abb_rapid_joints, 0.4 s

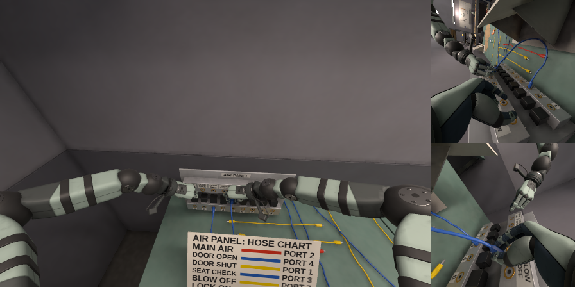R joints 107 32 51 101 7 -9 -103, 516 -16 1030, 25 18 -95, 9 97 21, 9, tips 11 24 106, 19 44 105, 4 46 103, -8 36 47. L joints 108 59 63 115 29 -3 -133, 507 159 1052, 50 0 -86, -1 100 0, 16, tips 12 -19 104, 13 -60 106, 5 -36 62, -9 -34 55. Torso joints 843. Base. Camera 143 10 1594, 81 9 -58, 11 -99 0
T_ROB_R: MoveAbsJ [107.4,31.7,50.8,101.1,6.7,-8.9,-102.8], vmax, fine, tool0;
T_ROB_R: g_MoveTo 9.0;
T_ROB_R: Set_thumb [10.7,23.7,105.6];
T_ROB_R: Set_index [19.3,44.4,105.3];
T_ROB_R: Set_middle [4.4,46.2,103.4];
T_ROB_R: Set_ring [-8.5,36.5,46.9];
T_ROB_L: MoveAbsJ [107.8,58.7,62.6,114.8,28.7,-3.4,-132.8], vmax, fine, tool0;
T_ROB_L: g_MoveTo 16.3;
T_ROB_L: Set_thumb [12.0,-19.3,104.2];
T_ROB_L: Set_index [12.9,-60.0,105.6];
T_ROB_L: Set_middle [5.3,-36.4,62.4];
T_ROB_L: Set_ring [-8.8,-33.7,55.0];
Set_torso [843.5];
Set_base [0.0,0.0,0.0];

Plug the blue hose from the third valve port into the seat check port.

T_ROB_R: MoveAbsJ [106.7,27.2,51.9,99.3,6.2,-6.8,-101.8], vmax, fine, tool0;
T_ROB_R: g_MoveTo 0.0;
T_ROB_R: Set_thumb [13.7,38.7,101.6];
T_ROB_R: Set_index [17.8,37.1,102.4];
T_ROB_R: Set_middle [4.3,40.5,100.6];
T_ROB_R: Set_ring [-8.5,36.6,46.9];
T_ROB_L: g_MoveTo 16.2;
T_ROB_L: Set_thumb [12.2,-20.0,104.3];
T_ROB_L: Set_index [12.8,-59.6,105.5];
T_ROB_L: Set_middle [5.2,-36.6,62.3];
T_ROB_L: Set_ring [-8.8,-33.6,54.6];
Set_base [-0.1,0.1,0.0];
